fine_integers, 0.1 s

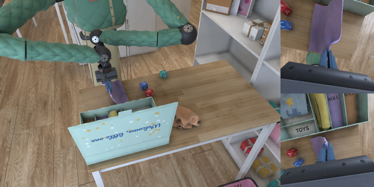R 587 -149 151, 15 -2 -99, -16 -99 0, 4. L 409 -121 153, 23 -3 -97, -15 -99 0, 4. Base. Camera 1492 -336 962, -67 28 -68, 42 91 -4
58653,-14884,15133,31104,-2436,2437,366,40902,-12121,15284,30962,-2391,3575,443,0,0,0

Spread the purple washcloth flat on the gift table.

58254,-17283,12915,31079,-2436,2432,516,40414,-14457,13064,30918,-2365,3588,0,-3,-7,-2
